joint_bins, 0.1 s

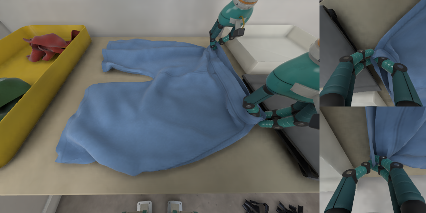R joints 83 45 -93 65 78 -48 -43, 644 -226 28, 38 0 -93, 0 100 0, 0, tips 0 -3 146, 12 5 148, -12 2 146. L joints 109 -7 -105 74 -82 50 166, 308 -225 29, 5 -13 -99, 42 90 -10, 0, tips 0 8 144, 12 -6 145, -12 -5 145. Torso joints 483. Base. Head 0 54. Camera 181 0 248, 58 0 -81, 0 -100 0

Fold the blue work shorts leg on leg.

128 128 128 128 128 128 128 0 128 128 128 128 128 128 128 128 128 128 128 128 128 128 128 128 59 128 130 128 128 126 128 128 126 128 128 128 128 128 128 128
